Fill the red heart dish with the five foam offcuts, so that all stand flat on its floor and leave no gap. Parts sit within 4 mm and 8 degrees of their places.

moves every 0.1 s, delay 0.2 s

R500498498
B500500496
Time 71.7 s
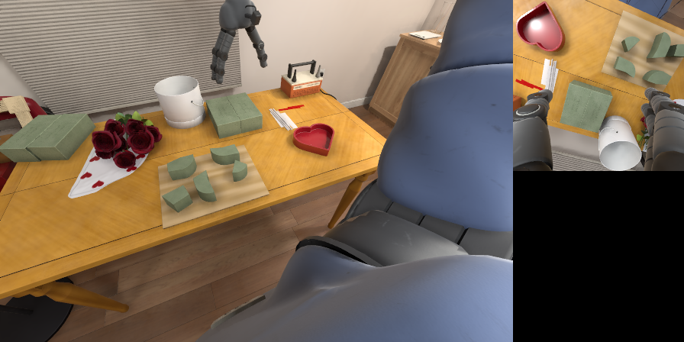C548 R487565418500600501421500439152t500408677i515590678m485590678e579451358

B500500484
B500500468
B500500453
B500500442
B500500432
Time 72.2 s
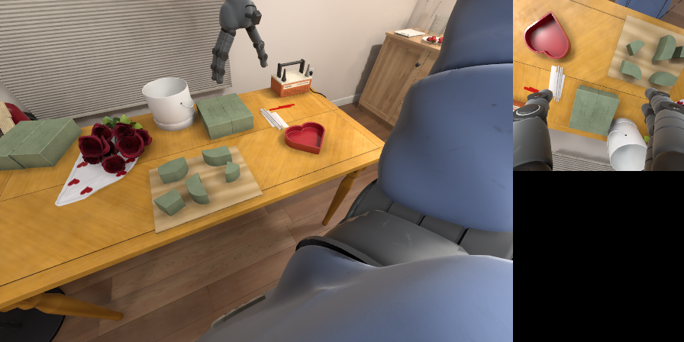C548 R487565418500600500421500439152t500408677i515590678m485590678e577451359

R499499499 B500500427
B500500427
B500500431
B500500438
B500500449
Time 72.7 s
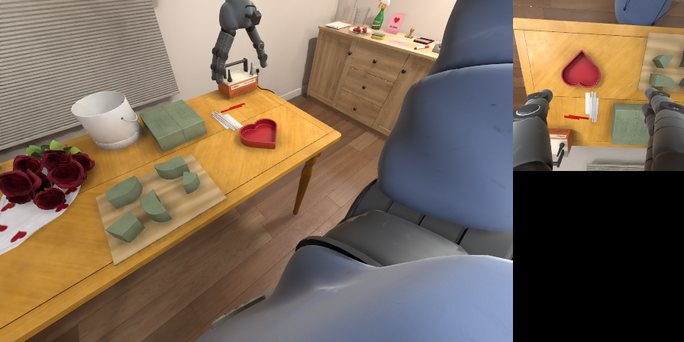C548 R487565418500600500421500439152t500408677i515590678m485590678e579451358

B500500462
B500500479
hold
hold
hold
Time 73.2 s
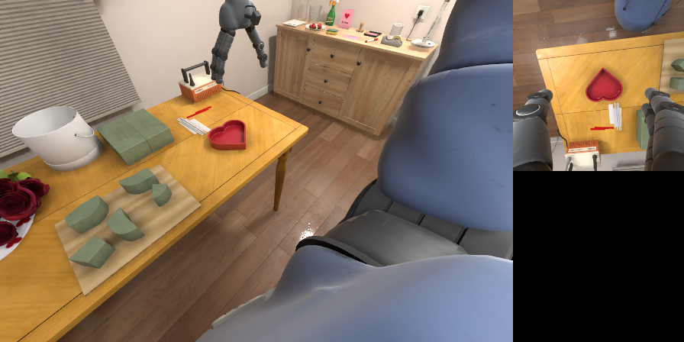C548 R486565418500600500421500439152t500408677i515590678m485590678e578451359

hold
B500500500
Re505511510
Re509519517
Re511523520
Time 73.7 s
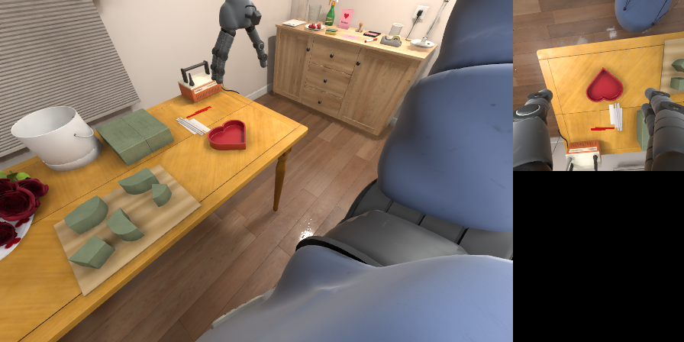C548 R487565418500600500421500439152t500408677i515590678m485590678e579451359

Re509523519
R499499498e508523519
R500498498t500504500i500496500m500496500e508522516
R506497498500501501500t500512500i500488500m500488500e509510505
R514497498e514499493
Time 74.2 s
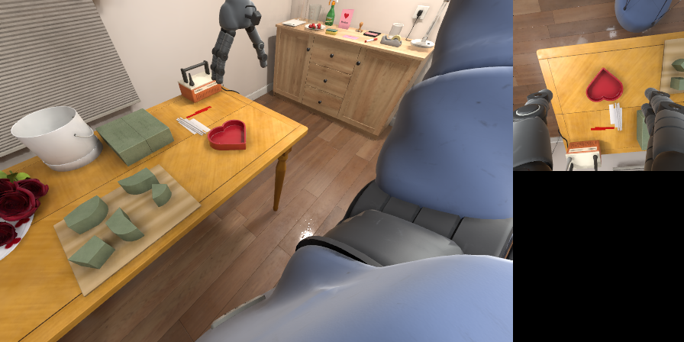C548 R487565418500600500421500439152t500408677i515590678m485590678e584461367

R528493497500502503500t500510499i500490499m500490499e530502488
R542491496500504505500t500507499i500489499m500489499
R556490497499506506500t500506500i500489500m500489500
R561491496498506506500t500506500i500488500m500488500
R557497493498505507500t500507500i500487500m500487500
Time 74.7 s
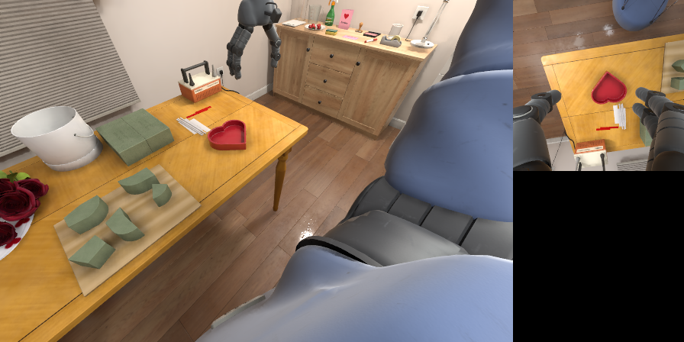C548 R498563418495600501419496442128t500423677i515574678m485574678e599465363

R549505489497503507500t500508500i500488500m500488500
R541510487497502507500t500508500i500488500m500488500e553554492
R529511487497501506500t500508500i500488500m500488500
R521511488497500505500t500509500i500489500m500489500
R517511489497499504500t500510500i500495500m500495500e524533494
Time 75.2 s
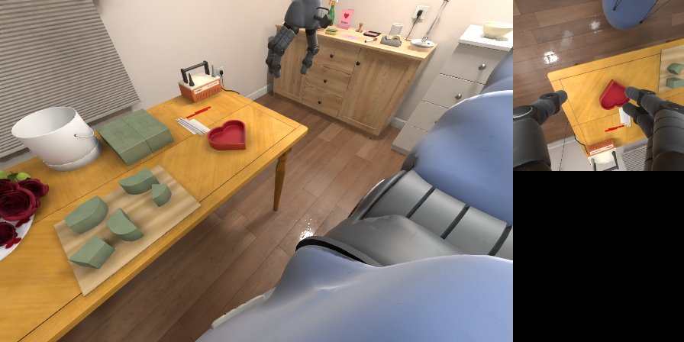C548 R527565414479598497416481449095t500435677i515553678m485553678e632488356

R517511488497500505500t500510500i500496500m500496500e523528489
R513510488497499505500t500509500i500498500m500498500e520526490
R507510488497498504500t500501500e515526496
R503511489497498504500t500507499i500493499m500493499e512525498
R501512489498498504500t500504500i500499500m500499500e511525498
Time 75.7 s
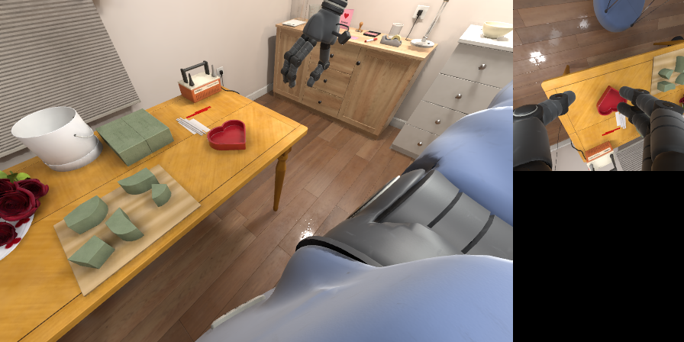C548 R535571409470595492419470449073t500449677i515545678m485545678e646506351

R501511489498498504500t500508500i500495500m500495500e511527498
R501511488498498504500t500502500i500503500m500503500e510525497
R501511489498497504500i500503500m500503500e510523496
R497513486497496506500e510516492
R487519479496493508500t500499500e510507489
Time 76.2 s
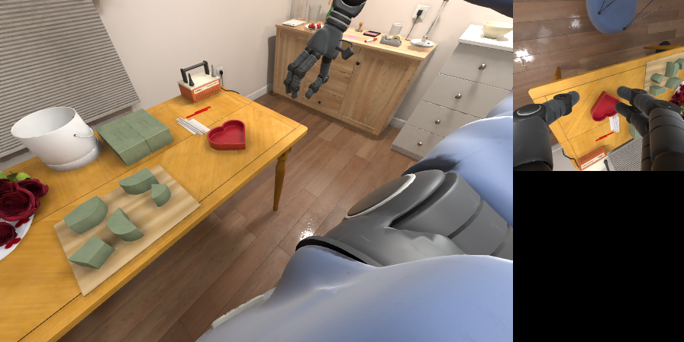C548 R536578403463592487424462448064t500456676i515542678m485542678e652519350

R480525472496490510500e510508489
R470525468496487511500
R460522465496485512500
R457518466497484511500
R460512469499485509500
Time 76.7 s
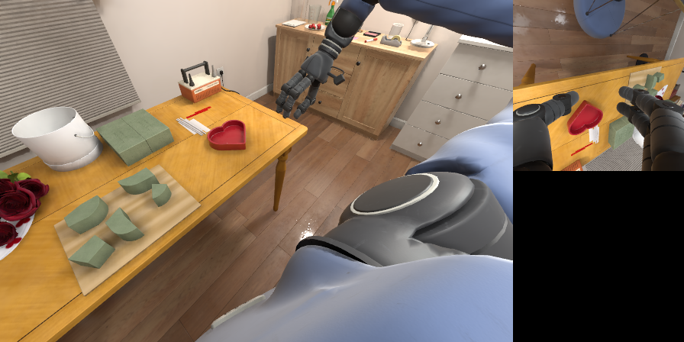C548 R526589391452584473441447439067t500455676i515544678m485544678e656527348

R464507472500486507500
R468504474500487506500
R471502477500489505500e476550528
R473500478501489504500e473541527
R473499478501489503500e470537526
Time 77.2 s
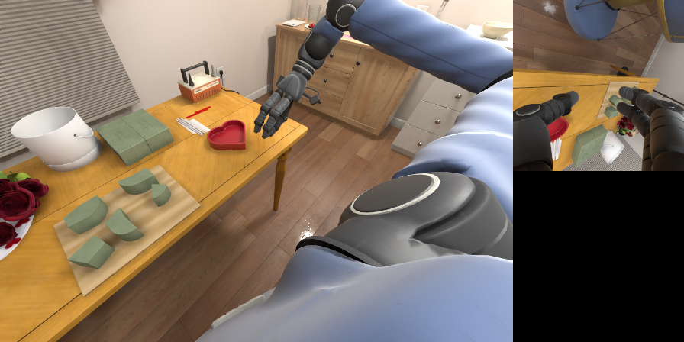C548 R507595375450576459466439428067t500455676i515544678m485544678e648552362

R475499478501489502500e471529523
R478498479502490502500e475515520
R480497480502490502500e480501517
R481497480502490501500e480499516
R481497480503490501500e479498516
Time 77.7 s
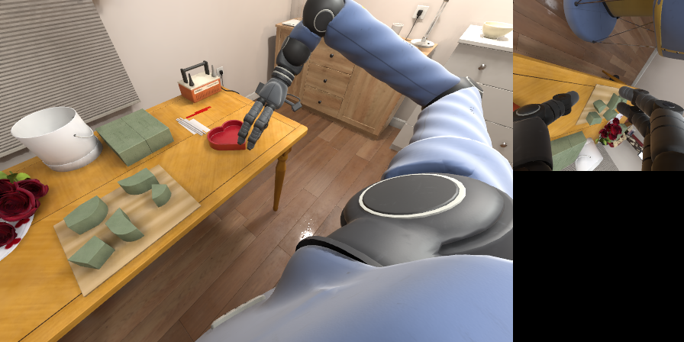C548 R496595365454575453481440422067t500455676i515544678m485544678e632570376

R477498479504489502500e476496518
R473499476506488502500e470496521
R471500474507487502500e464497523
R467501472508486503500e458493525
R460504469510484503500e447491528
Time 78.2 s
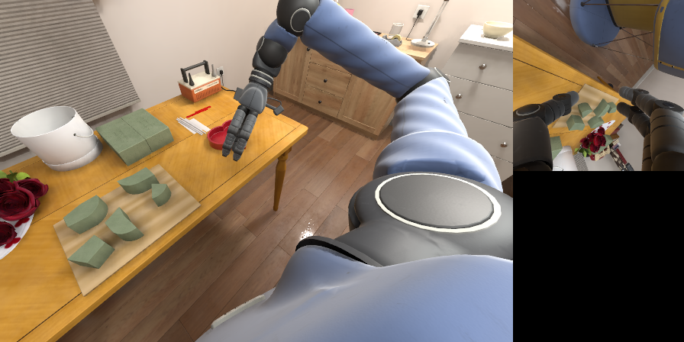C548 R483595353462578450501447415067t500455676i515544678m485544678e617569387

R453506467513482503500e432490531
R449508467514482503500e424483530
R449510468515482503500e422479525
R452511469514483503500e423477520
R453510471514484502500e422475514
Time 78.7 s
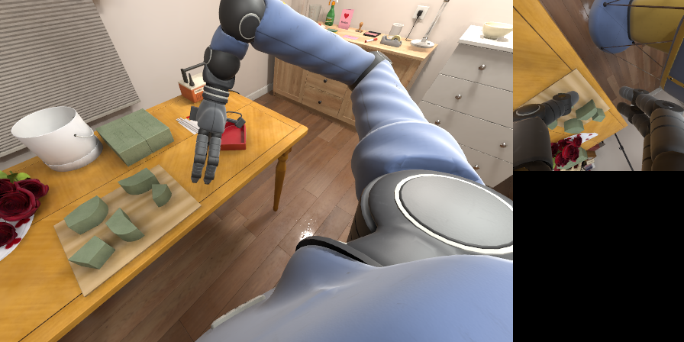C548 R461599338473586457530465411067t500455676i515544678m485544678e584563402

R455509472513484502500e425472508
R456509472512484501500e426466502
R456509473511484501500e430461497
R458510474511484500500e430464492
R458509474511484500500e432455486
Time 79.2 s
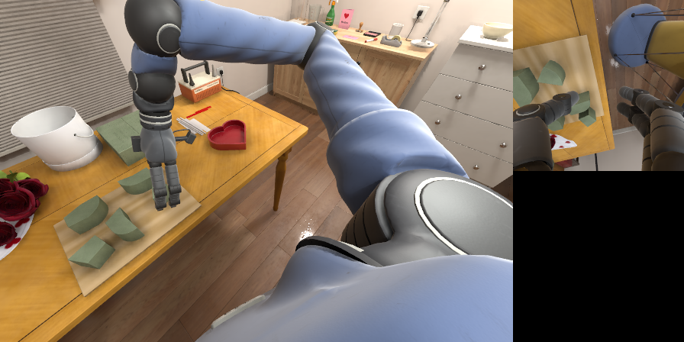C548 R437605323483594471558486420067t500455676i515544678m485544678e540548409

R458509474510484500500e436443479
R458509474510484499500e437435471
R458509475510484498500e435448467
R457509474509484498500e433469465
R456509474508484498500e434483464
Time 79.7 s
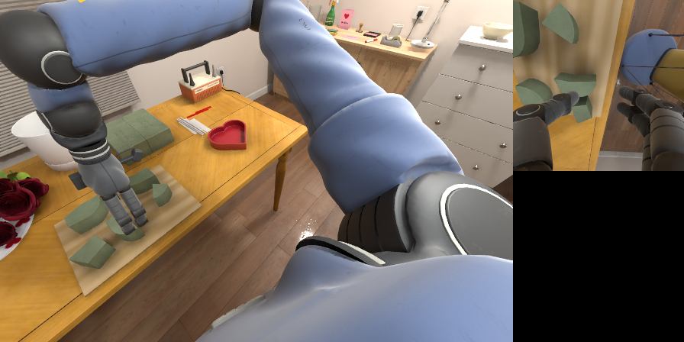C548 R417611312490598484577497437067t500455676i515544678m485544678e503520399

R458511474508484498500e436483459
R464511477507486497500e447473457
R473511482506489498500e462468460
R485510490503494500500e480477474
R495509496501498501500e494490490
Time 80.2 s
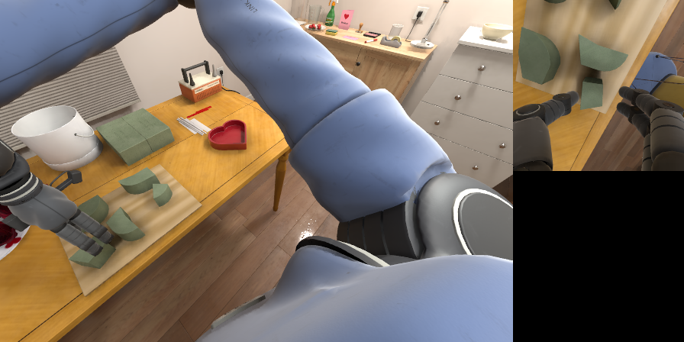C548 R396617300499600497592499461067t500455676i515544678m485544678e469505377

R500505500e500498499
hold
hold
R500499498500500500500
hold
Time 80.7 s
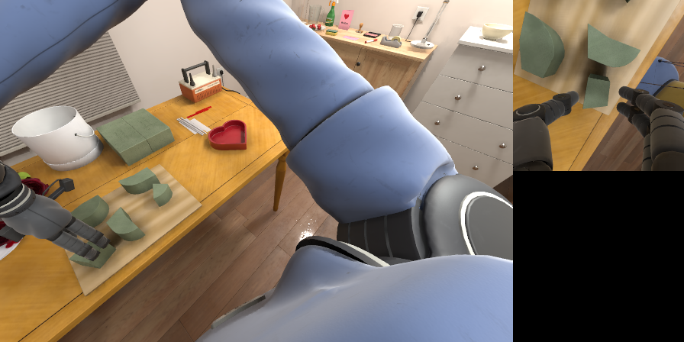C548 R392621298500600500594500467067t500455676i515544678m485544678e463498370

hold
hold
R500498498
hold
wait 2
R499504499
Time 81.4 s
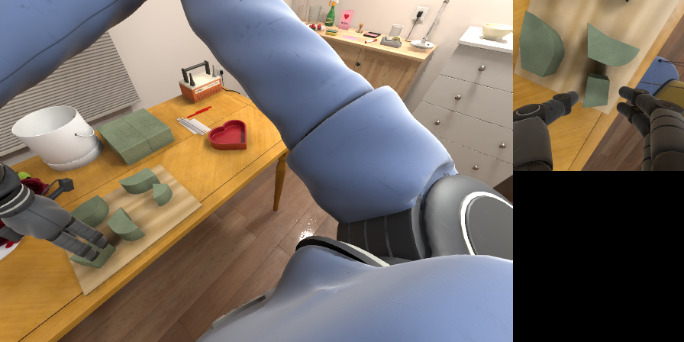C548 R392621297500600500594500467067t500455676i515544678m485544678e464498370

R499510499
R498517498
R498520498
R498518498
R499513499
R499506499
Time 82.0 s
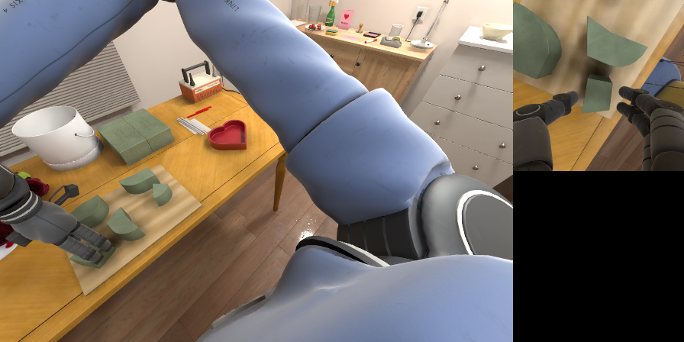C548 R392627297500600500594500467067t500455676i515544678m485544678e461503370

hold
hold
Rt500504500i500496500m500496500
R500499499500501500500t500505500i500495500m500495500
hold
Rt500505500i500495500m500495500
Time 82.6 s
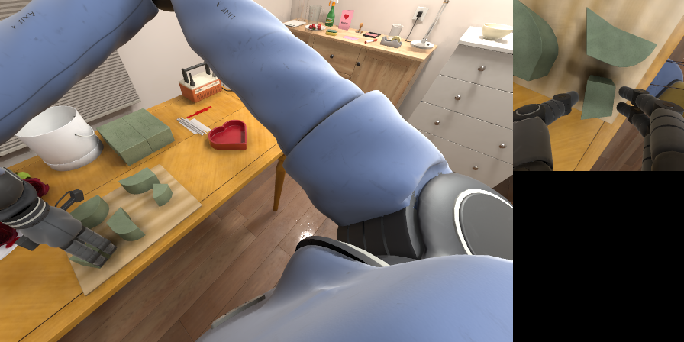C548 R391631297500600500594500467067t500455676i515544678m485544678e460506370

Rt500505500i500495500m500495500
Rt500505500
Rt500505500i500495500m500495500
Rt500505500i500495500m500495500
Rt500500501
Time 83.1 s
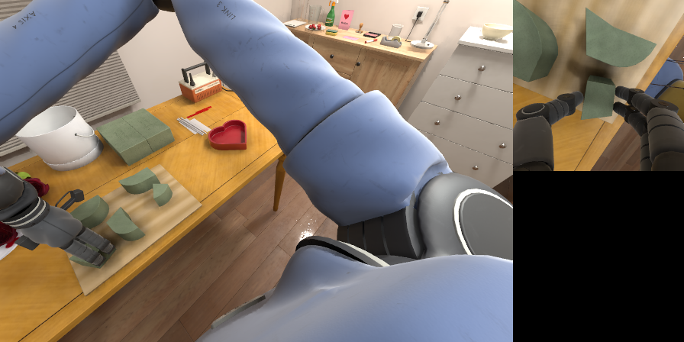C548 R391631297500600500594500466052t500462676i515537678m485537678e460506371

Rt500502500i500499500m500499500
Rt500507498i500497499m500497499
Rt500511497i500495499m500494499
R500498499i500494498
R500492498t500510497i500492498m500492498
R500485498
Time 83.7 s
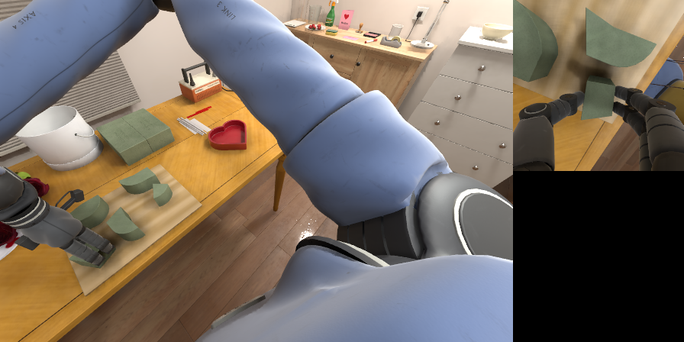C548 R391631297500600500594500466046t500466676i515534678m485534678e460506371

R500473499t500510498
R500465499e511477497
R500468499
R500478499
R499489499
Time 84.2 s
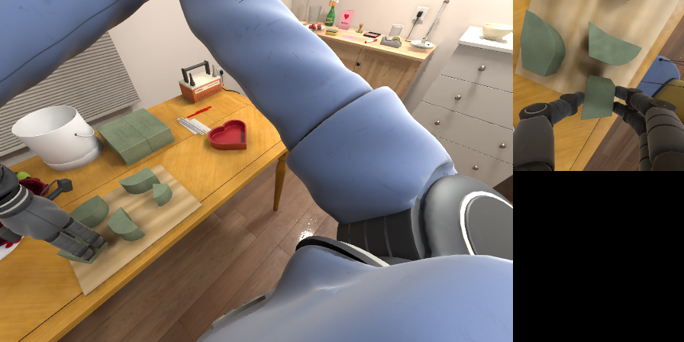C548 R392621297499600500594500466045t500466676i515534678m485534678e463499370

hold
hold
hold
R503498503500502500500
R507496508500505500500e510497506
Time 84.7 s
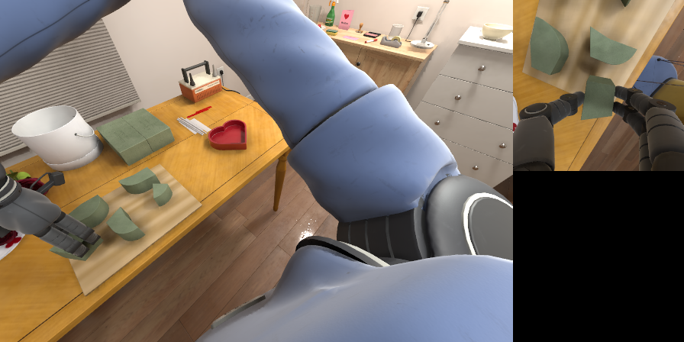C548 R391615297500600500594500466045t500466676i515534678m485534678e465495369

R513493517500511500500e521483505
R519490524500516500500e530479509
R527489535501523500500e540489520
R532491543500527500500e547500529
R535495548500530500500e552506532
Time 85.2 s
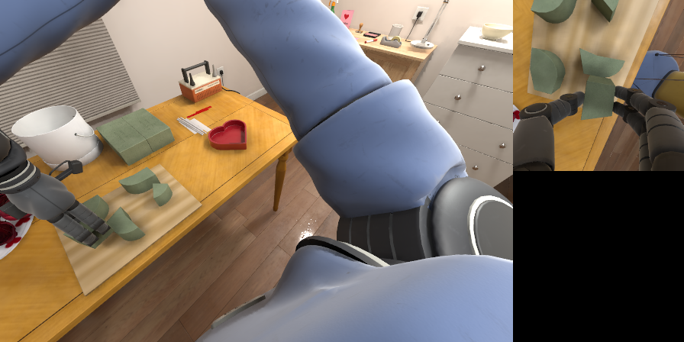C548 R398612306500600500586500449045t500466676i515534678m485534678e473489372

R537497550500532500500e554508530
R538499550501533499500e555508527
R537498549501532499500e555493516
R537499549501532499500e555489511
R537498549501532500500e557499514
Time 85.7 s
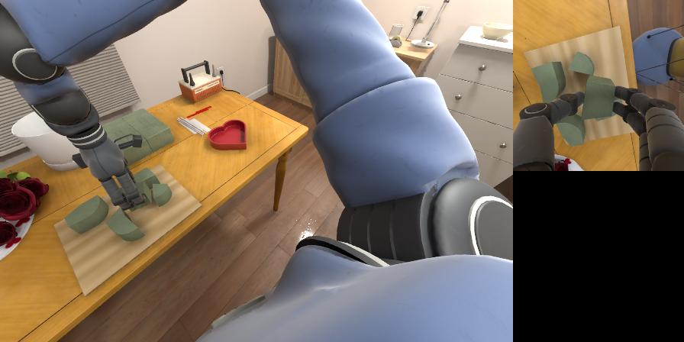C548 R417611332499600500545500411045t500466676i515534678m485534678e500491387

R538499550500532500500e557510516
R538499551500532499500e557512514
R537499550501532499500e554512511
R537498549501532499500e551503504
R537498550501532499500e549494498
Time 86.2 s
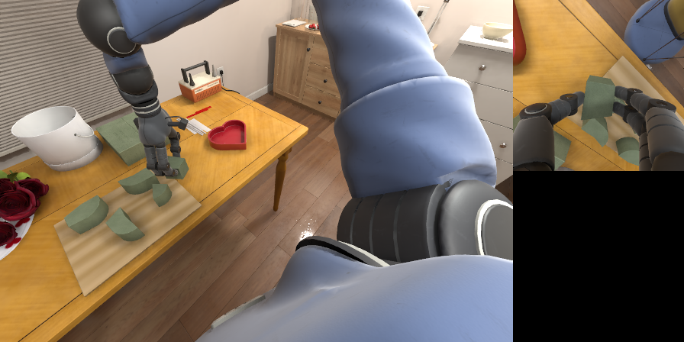C548 R434611356499600500493500400045t500466676i515534678m485534678e531491394

R537498550502531500500e548501499
R537498550502532500500e548511501
R537498550501532500500e545514501
R537498551501532499500e542514500
R536498550501531499500e538516500
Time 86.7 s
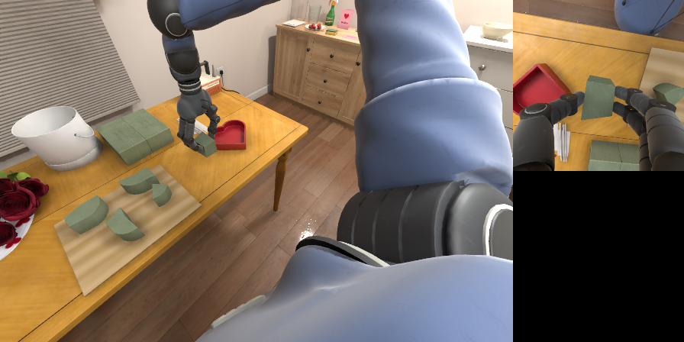C548 R456611386499600500434500425045t500466676i515534678m485534678e558493395

R536501548501531499500e535517500
R534504545501529500500e530516499
R526512535501523500500
R518520524501516499500
R510520514502509499500
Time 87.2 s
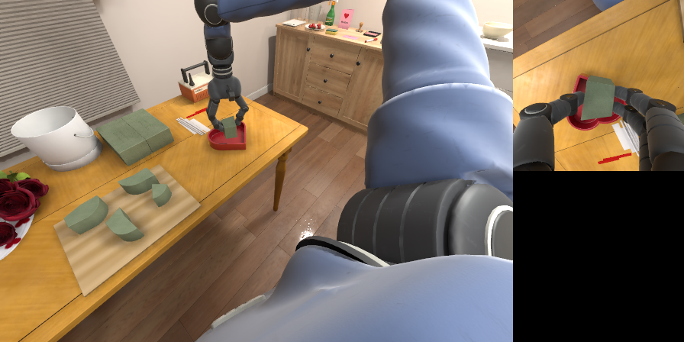C548 R475612412499600500404499470045t500466676i515534678m485534678e578501394

R505514507502505499500
R502506501501502500500
hold
hold
hold
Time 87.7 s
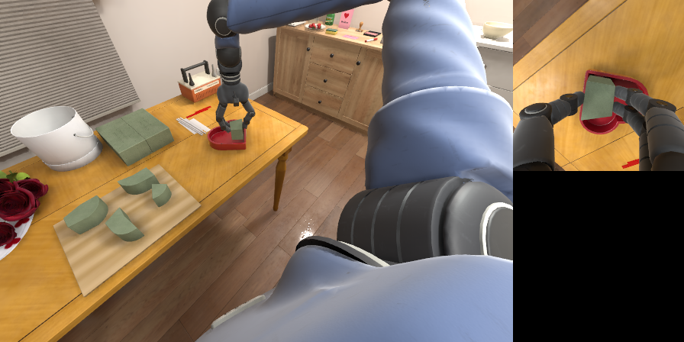C548 R479620418500600501401500483045t500466676i515534678m485534678e581507395

hold
R499498499
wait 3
R500501499
R501503500
R501504501499500501500
R501504501
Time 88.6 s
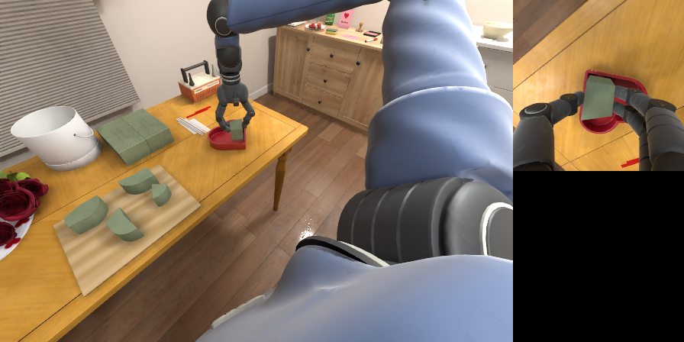C548 R479620418500600501401500483045t500466676i515534678m485534678e581507396

R501505500
R500507499
R500509498
R500510498e498504502
R501510498
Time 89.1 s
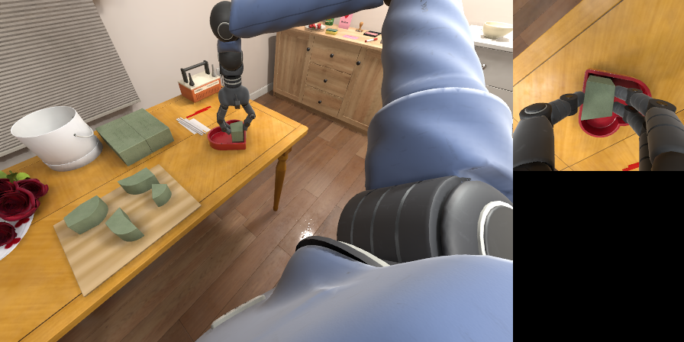C548 R479624419499600500401499483045t500466676i515534678m485534678e582509396

R501510498
R501509497
R501507497t500507498i500494499m500494499
Rt500502500i500498500m500498500
Rt500499500i500501500m500501500
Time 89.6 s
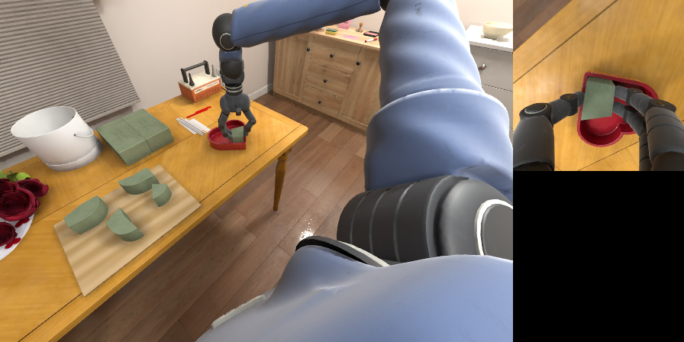C548 R480630418499600500401499483045t500466676i515534678m485534678e581511397

Rt500498500i500502500m500502500
Rt500497500i500503500m500503500
Rt500496500i500504500m500504500
Rt500494500i500505500m500505500
hold
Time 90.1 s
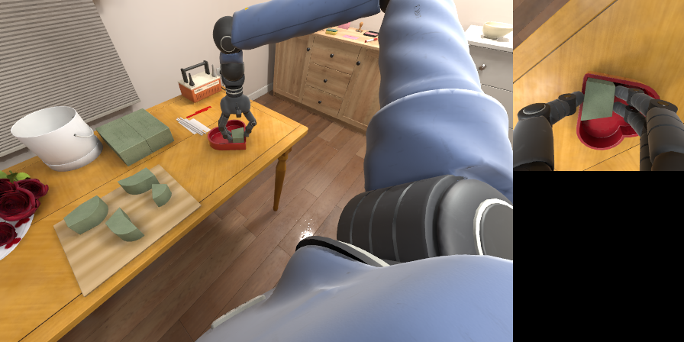C548 R480631418499600500401499483050t500464677i515536678m485536678e581512397

hold
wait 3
R500493499
R500485499t500496500i500504500m500504500
R499472498t500491500i500509500m500509500
R497464496500499500500e502484494
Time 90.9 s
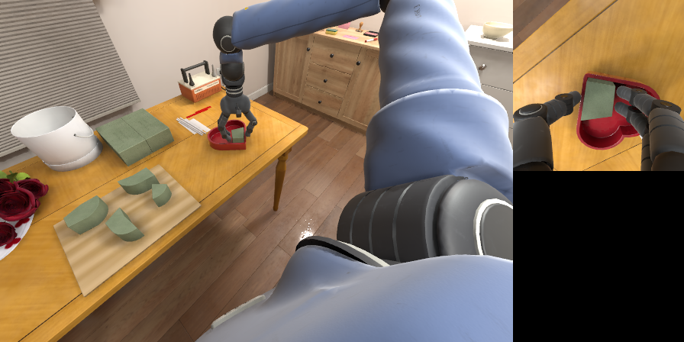C548 R480631418499600500401499483060t500458677i515540678m485541678e582512397

R489467491500493500500
R481477483500486499500
R469489473500479499500
R460496466500473499500e463488505
R454499461500468500500e455486504
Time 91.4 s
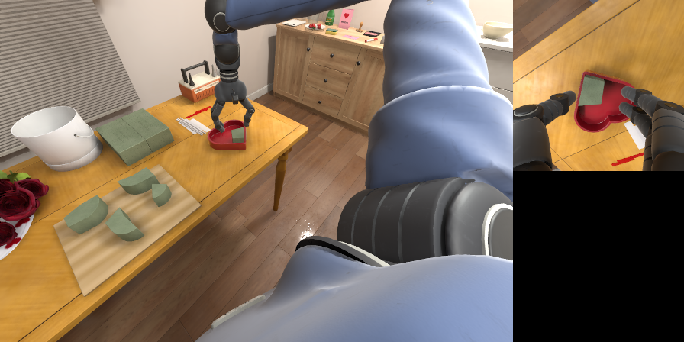C548 R476617415499600500404499473077t500449677i515549678m485549678e579504395

R452499458500466500500e453487503
R451499457500465500500e450489502
R450498457500464500500e449490501
R451498458500465501500e448490498
R451499458499466501500e448491496
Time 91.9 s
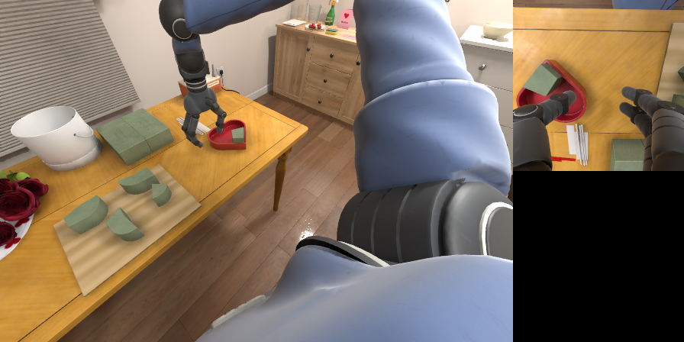C548 R452616395500600501434500425077t500449677i515549678m485549678e555496396

R450499457499465501500e445492493
R450499458500465500500e445492491
R451498458500465500500e445493488
R451498457499465501500e446493485
R450498457499465501500e446493483
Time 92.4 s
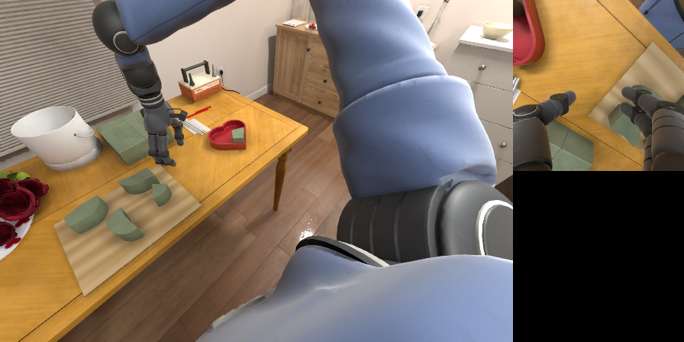C548 R426616373500600501492501400077t500449677i515549678m485549678e525490393

R451499458500466501500e446494480
R451499458500466501500e446496477
R451499458500465501500e447496474
R450498458500465501500e447496471
R451499458500466500500e448497469
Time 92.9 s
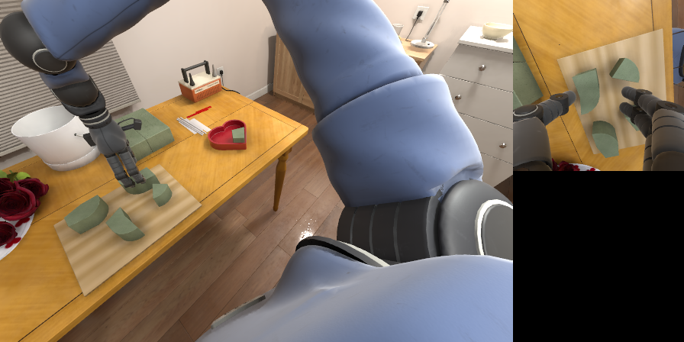C548 R403616353500600500548500412077t500449677i515549678m485549678e495485382

R455499461500469500500e454498470
R461501466500472501500e461499472
R471505475500479501500e471503480
R481510483500486501500e479507488
R491513492500494501500e488510497
